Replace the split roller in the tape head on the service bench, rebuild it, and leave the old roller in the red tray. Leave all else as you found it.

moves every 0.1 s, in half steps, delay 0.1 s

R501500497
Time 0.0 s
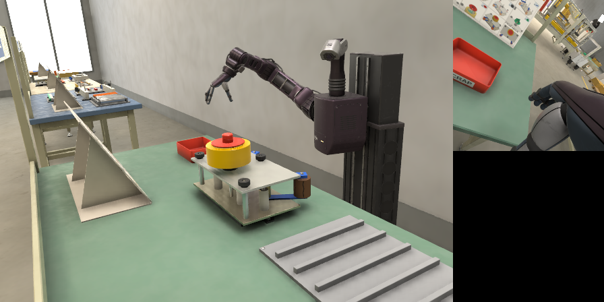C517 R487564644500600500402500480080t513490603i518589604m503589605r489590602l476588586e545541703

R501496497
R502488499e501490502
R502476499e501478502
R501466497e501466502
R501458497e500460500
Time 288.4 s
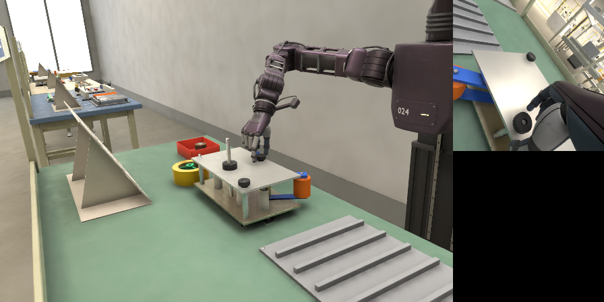C517 R517577492501600500449501414032t513509604i513570606m506537562r492534555l482533550e549518574

R502500499500466500500
R502500499500474500500
R503498501500482500500
R506496517500490500500
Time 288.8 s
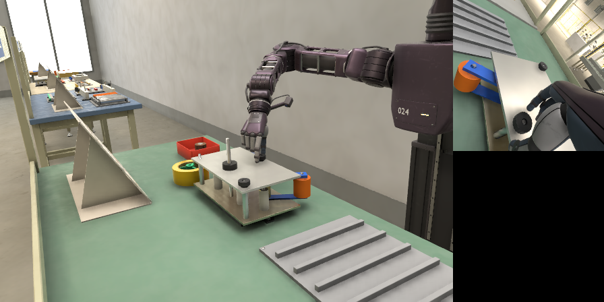C517 R517577493501600500468500405032t513509604i513570606m506537562r492534555l482533550e548518574

R506496532
R498498535
R491498527
R491500527i500494500
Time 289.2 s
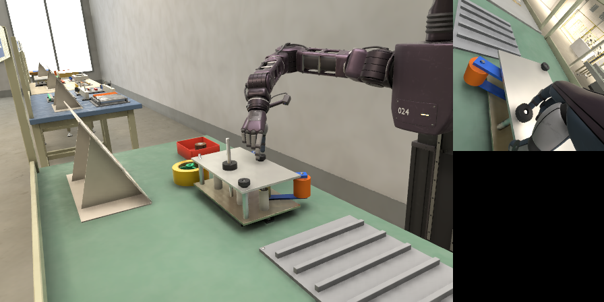C517 R517577498500600500471500404035t513509604i513576605m506537562r492534555l482533550e552520579

R500500534i500491500
R526500535i501491500
R548498524
R554498490i501497500
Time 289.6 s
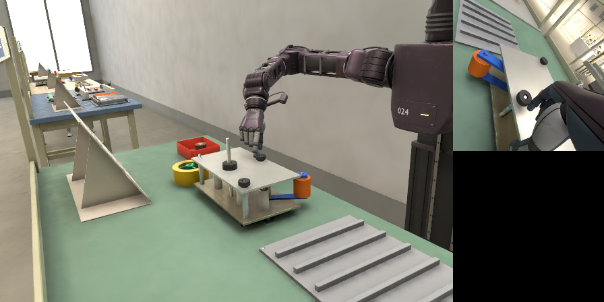C517 R519577505501600500471500404031t513509604i512568605m506537562r492534555l482533550e557523585

R543498456i500502500
R507500441i500503500
R472502451
R460502481
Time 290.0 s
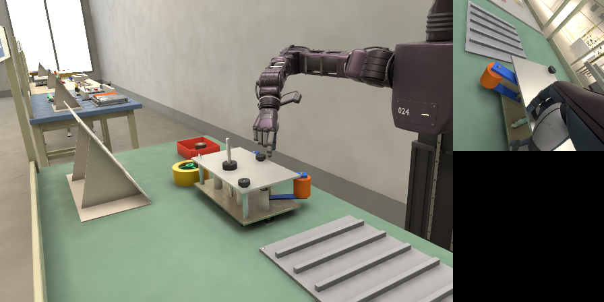C517 R524577497501600500471501404031t513509604i513569605m506537562r492534555l482533550e552521579

R464498507i500501500e495494493
R474498523
R480498525
R490500530501500502500i499493500
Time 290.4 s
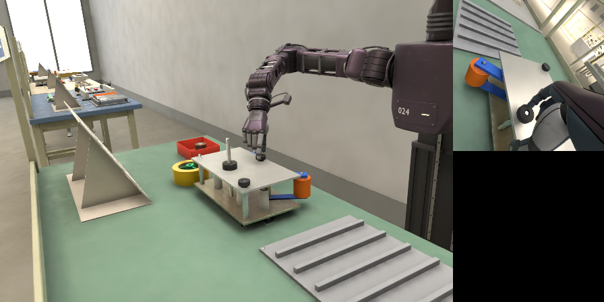C517 R517577497501600500471500404034t513509604i513575605m506537562r492534555l482533550e551520578

R500500534i499491501
R526500535i500491501
R548498524i501494500
R554498490i501499500
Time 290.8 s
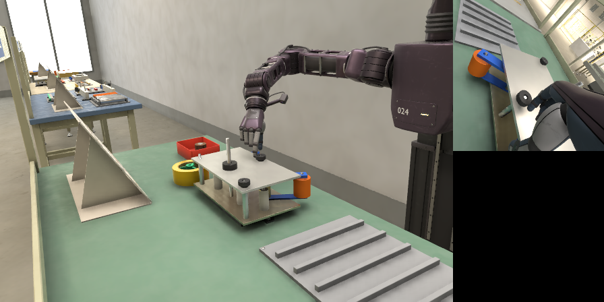C517 R519577505500600500471500404031t513509604i512567606m506537562r492534555l482533550e557523585

R544500457i501502500
R508502443i500503500
R473500448e460478453
R457500461i500502500e466480457
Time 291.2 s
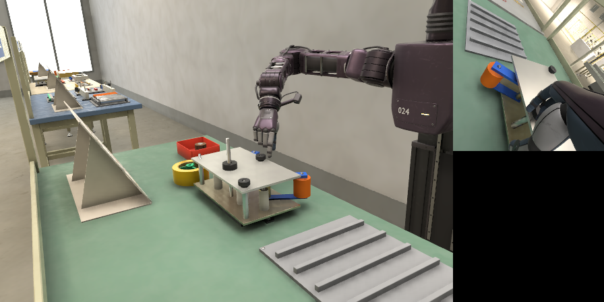C517 R524577497500600501471501404031t513509604i513569605m506537562r492534555l482533550e552520579

R460502475i500501500
R478502487
hold
hold
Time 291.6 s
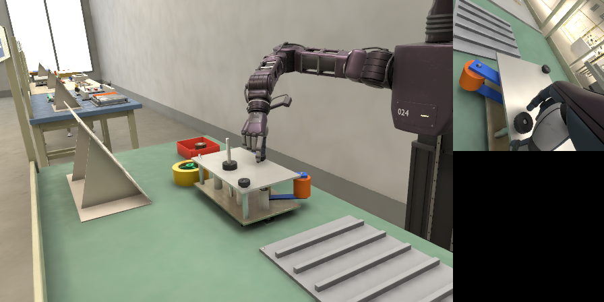C517 R517577492500600500471500404032t513509604i513570605m506537562r492534555l482533550e548519574

R502500499
hold
Rt500506501i500495500
hold
Rt500505500i500495500
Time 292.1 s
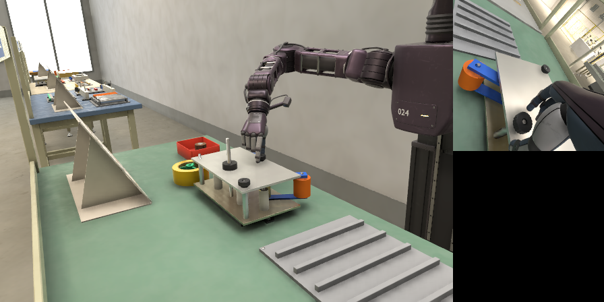C517 R517577493500600500471500404028t513511605i513567605m506537562r492534555l482533550e548519574

Rt500504500i500495500
Rt500504500i500495500
Rt500504500i500494500
Rt500505500i500494500
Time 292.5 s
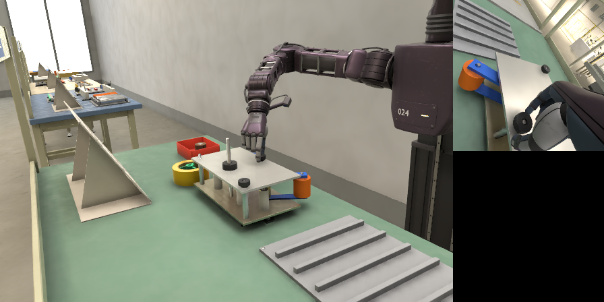C517 R517577493500600500471500404020t513517605i513561605m506537562r492534555l482533550e548519574

Rt500505500i500494500
Rt500505500i500499500
Rt500503500
R502498499500506500500t501513497i502485496m500500499l500500499
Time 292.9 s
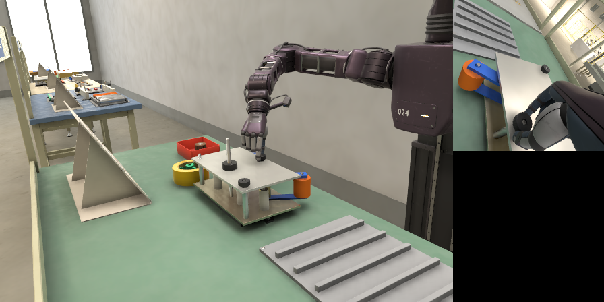C517 R517577493500600500471500404014t513521605i513558606m506537562r492534555l482533550e548519574

R502498499500514500500t502525491i504472489m500500497r500500498l500500498
R501498497500522500500t504534484i507465482l501500498
R504498499500530500500i505466482m500500497r500500498l501500498
R506498498500534500500i504466482m500500497r500500498l501501498
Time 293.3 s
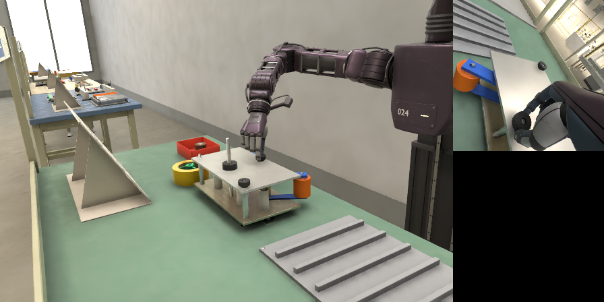C517 R516577493500600500460500408010t511523604i514556605m506537559r492534553l482533548e549519575

R504498499500536500500t508532485r500500498
R502498499500538500500i506467483m500500497r500500498l500500498
R502498499501540502500
R504498499501540502500t513533484m500500498r500500498l500500498e494492490
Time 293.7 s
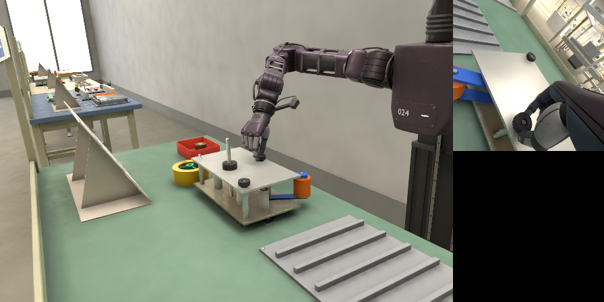C517 R517577492501600500437500422009t506524604i514555605m506537556r492534551l482533546e548519574

R504498499500538500500
R503498501500534500500t516533485m500501498r500500498l500501498
R502498499500486500500t518532484i505469484r500501498
hold
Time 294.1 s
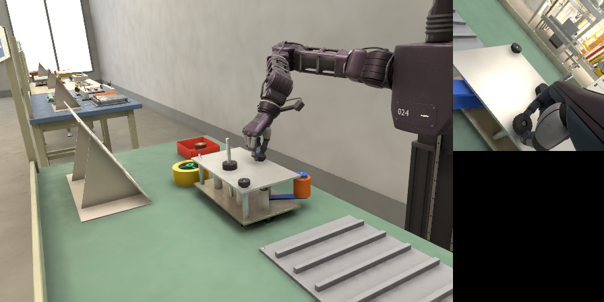C517 R516578493500600500422500438007t504526603i513553605m506537554r492534549l482534544e548518573

hold
Rt513529485i506471485r500501499l500501499
hold
Rt508515495i503484494
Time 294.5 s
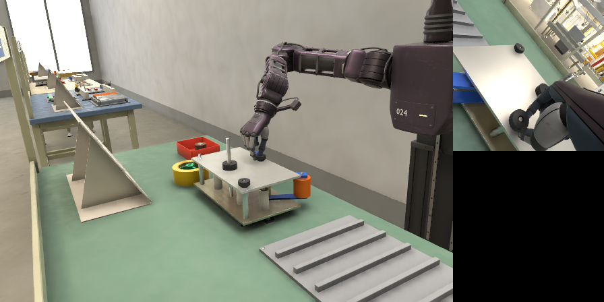C517 R516578494500600500429500430005t509527603i513552604m506538553r492535547l482535543e548518574

Rt500501500i500500501r500499501l500499501
R512494491t500499500i500502500
Rt501497500i500504500
R509486495t504490500i500509499m500500502r500500502l500500501
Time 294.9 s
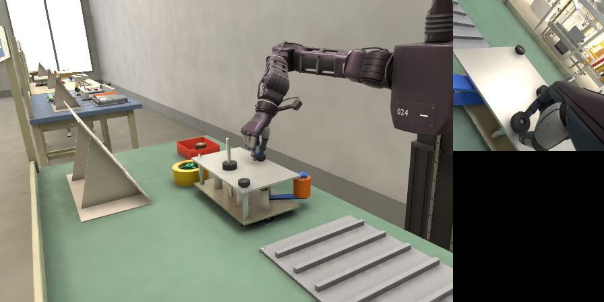C517 R516577493500600500429500430011t505523603i512556605m506538553r492534548l482534544e548518573

R507470497500500500500t507483501i500517500m500499506r500500503l501498502
R502460516t508483500i500514500m500498506l501499504
R495462549500502500500t503492500i500506500m500499506
R492472578500504500500t501499500r500500502l500500503
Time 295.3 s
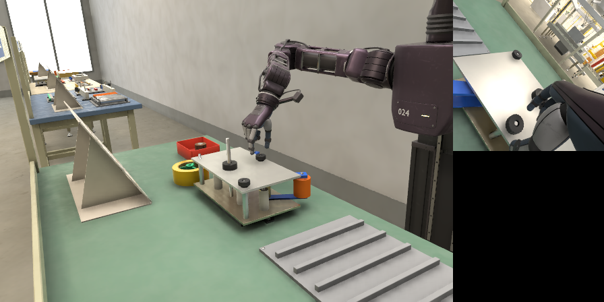C517 R517570497500600500429500430035t513506604i512571605m506536559r492534551l482533547e552518578

R491488598500504500500m499501503l500500502
R492500606500504500500r500500502
R491508609502504499500t500501500m500500501l500500501
R489514605502504499500r500500502l500500501
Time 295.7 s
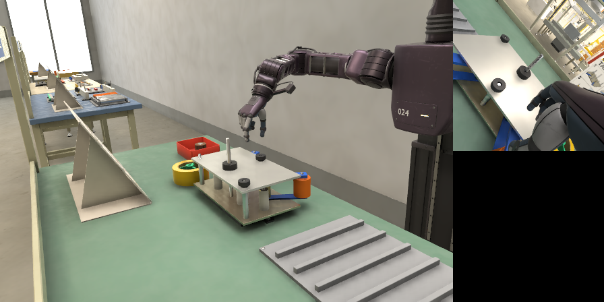C517 R514569519500600500426500432033t513508604i512570605m505537562r492534553l482533549e566527592

R488524603502504499500
R490532602500504500500e566546532
R490538601500504500500r500500501e561546526
R491544598502504499500e555538520
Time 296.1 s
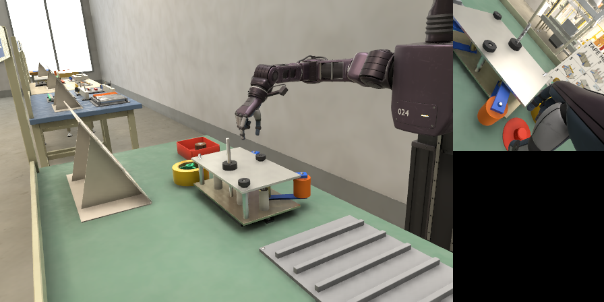C517 R512576540500600499425499434032t513508604i512570605m505536562r492534555l482533550e580537599

R492548595502504499500e546528514
R492552589503504501500e540526510
R490554585503504501500
R493552565500504500500
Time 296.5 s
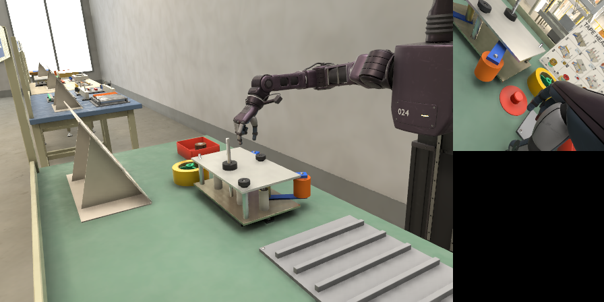C517 R510587560500600500423500436032t513508604i512570605m505536562r492534555l482533550e588542601

R497548536500504500500
R499534513
hold
R499502498
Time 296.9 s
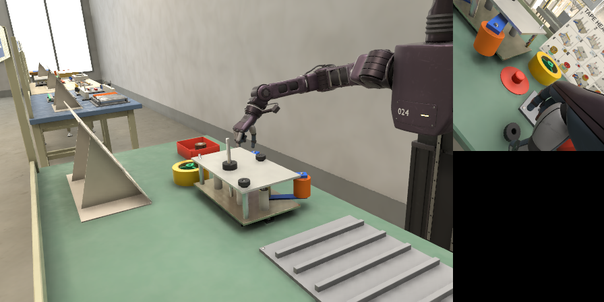C517 R510594565500600500422500438032t513508604i512570605m505536562r492534555l482533550e590543601

hold
R501500497
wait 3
R499500496
hold
hold
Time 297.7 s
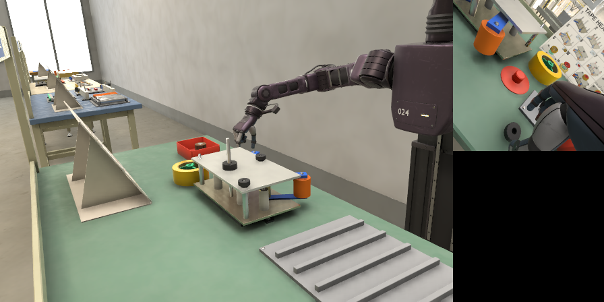C517 R510594565500600500422500438032t513508604i512570605m505536562r492534555l482533550e589542601

hold
R498510501
R495522504
R493532505e487486499
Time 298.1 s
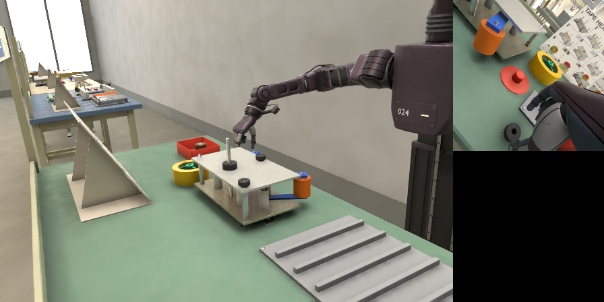C517 R509596565500600500422500438032t513508604i512570605m505536562r492534555l482533550e589542601

R495538504e482478498
R498534501
R502526499
R501514497
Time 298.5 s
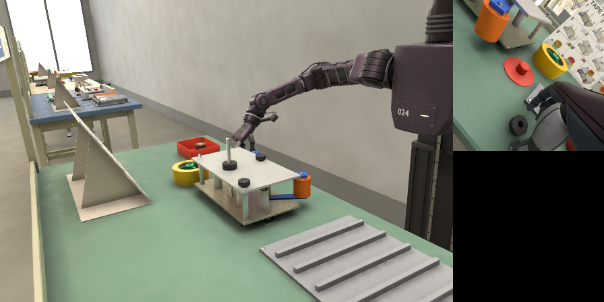C517 R508602566500600500422500438032t513508604i512570605m505536562r492534555l482533550e586539601

R501506497
hold
hold
hold
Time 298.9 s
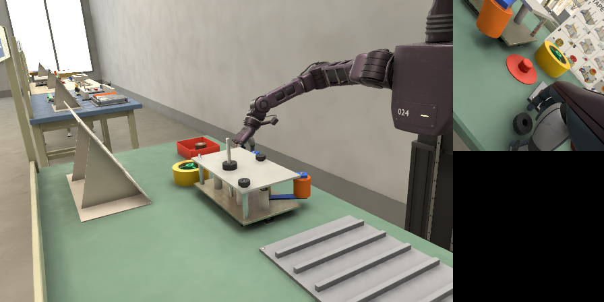C517 R508604566500600500422500438032t513508604i512570605m505536562r492534555l482533550e585539601

Rt500506500i500494500
hold
Ri500495500
Rt500504500i500495500
Rt500504500i500495500
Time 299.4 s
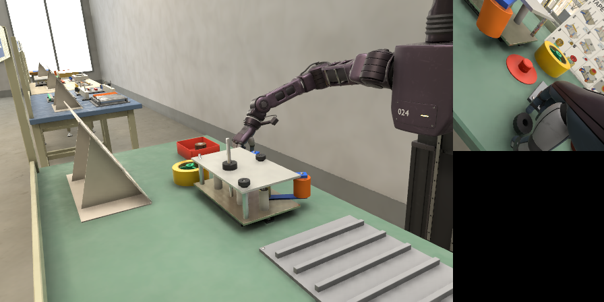C517 R508604566500600500422500438023t513514604i512564605m505536562r492534555l482533550e586539601

Ri500495500
Rt500503500i500496500
Rt500503500i500496500
Rt500503500i500496500
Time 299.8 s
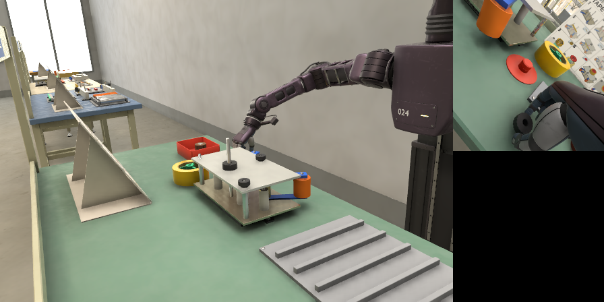C517 R508604566500600500422500438016t513518604i513558605m506536562r492534555l482533550e586539601

Rt500504500i500496500
Ri500495500
Rt500502500i501497499
Rt500507499i501492498m500500498r500500499l500500499
Rt501512497i502488496m500500497r500500497l501500498
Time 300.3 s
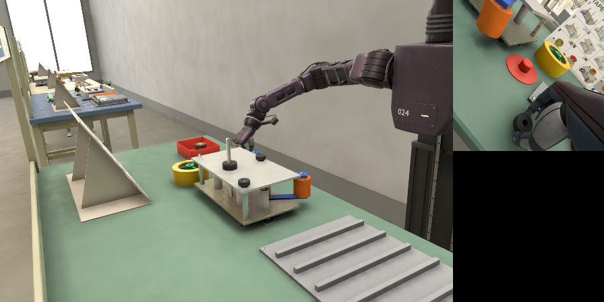C517 R508604566500600500422500438014t513519604i513556605m506536562r492534555l482533550e586539601

R501492497t501513497
R501480497t501514496i502487496m500500497l501500498e501486502
R497466493m500500497r500500498l500500498
R490450480500496500500r500500498
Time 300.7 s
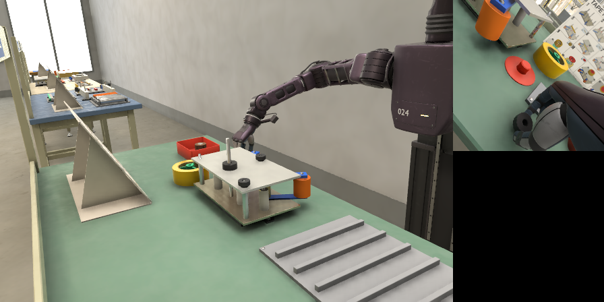C517 R508602566500600500422500438012t513521604i513555605m506537558r492534553l483533547e586538601

R480440460502492499500t501513497m500500497r500500498l500500498
R467438438502490499500
R459442422500490500500m500500498r499500498l500501498
R455444417500490500500
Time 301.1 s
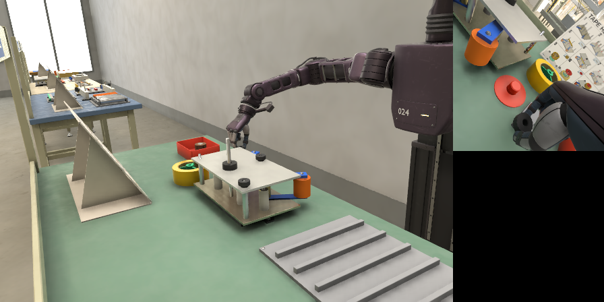C517 R503590557500600501425500434012t513521604i513555605m506537555r492534550l482533545e581535600

R454448415500490500500m500501498r500501498l500501498
R453452413500490500500
R453458411500490500500
R452462409498490501500
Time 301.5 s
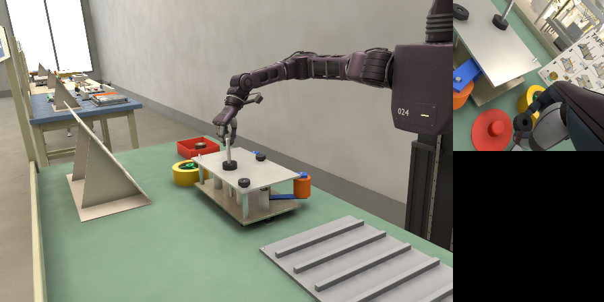C517 R492578537500600501431501428013t513521604i513555605m506538553r492535548l482534543e562527589

R452468409498490501500r499501499l500501499
R451472407501490502500e436466428
R451478407501492502500
R452480409501492502500
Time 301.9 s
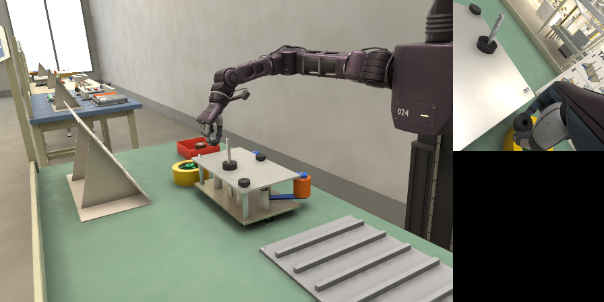C517 R481573518500600500436500423013t513521604i513555605m506538553r491536547l482535542e548520574

R462488423500492500500
R471492442498494501500
R483496468
R495496487499498503500
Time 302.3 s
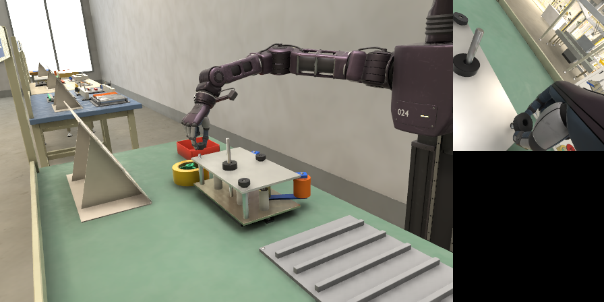C517 R474571506501600500440500420013t513521604i513555605m506538553r491536547l482535542e541519562

hold
R504498499
hold
hold
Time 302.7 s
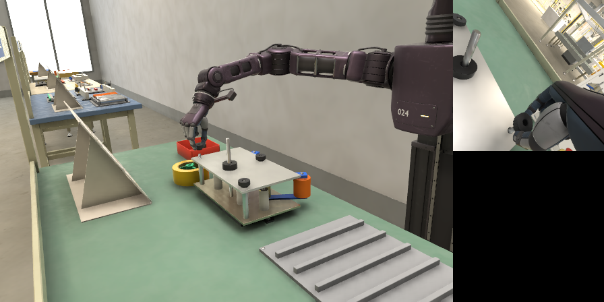C517 R474571505500600500440500420013t513521604i513555605m506538553r491536547l482535542e541519562

hold
R504498500
R505498502
hold
Rt502514497
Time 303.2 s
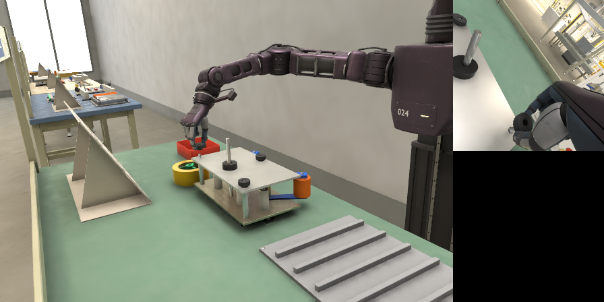C517 R474571505500600500440500420013t513521604i513555605m506538553r491536547l482535542e541519562

hold
hold
R502500499
R500504500501500497500
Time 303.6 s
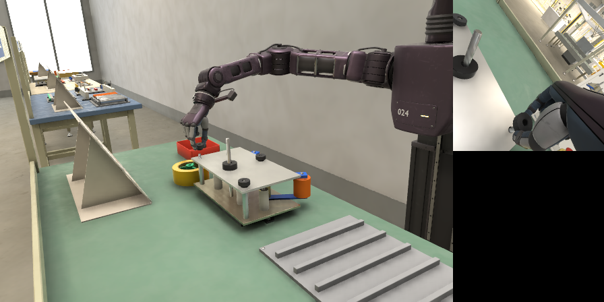C517 R474571506500600500440500420013t513521604i513555605m506538553r491536547l482535542e541519562

R500508500500500496500
R500508500
R502508499
R504508499
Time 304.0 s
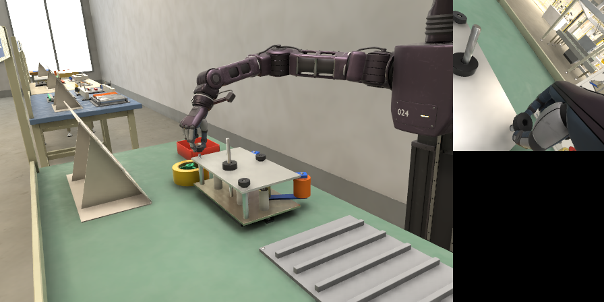C517 R473573506502600500440501420013t513521604i513555605m506538553r491536547l482535542e540520561

R504508499
R502508499
R502508499
R504508499
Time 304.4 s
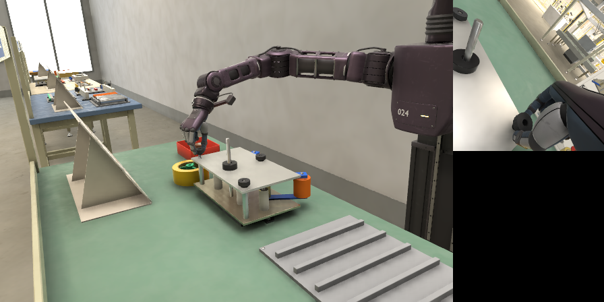C517 R473575506502600500440501420013t513521604i513555605m506538553r491536547l482535542e540521561

R504508499
R504506499
R504504499
hold
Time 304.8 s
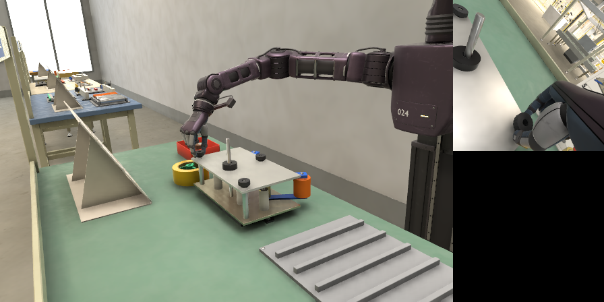C517 R474577506502600500440501420013t513521604i513555605m506538553r491536547l482535542e540522561

hold
Rt501507499i501493499
R503498501t501500500i500499500
R505494507501500502500t500498500i500502500
R506492515501502504500t500496500i500504500
R506494532t499490500i500510500m500499502r500500501l500500501
R507496545t499489500i500511499m500500505r500499504l500498504
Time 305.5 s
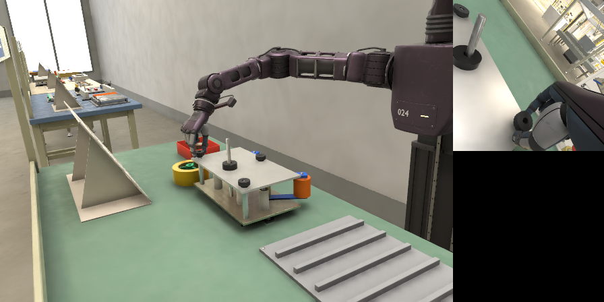C517 R474576507501600500440501420017t513519604i513561606m506538553r491536547l482535542e541522563

R513498544i501508499m500500505r500499503l500499503
R522498534t500496500i501503499m500500505r500499505l501499505e519496531
R532498516i501500500m500500504r500499504
R540498497i501497500m500499504r500499504l501499503
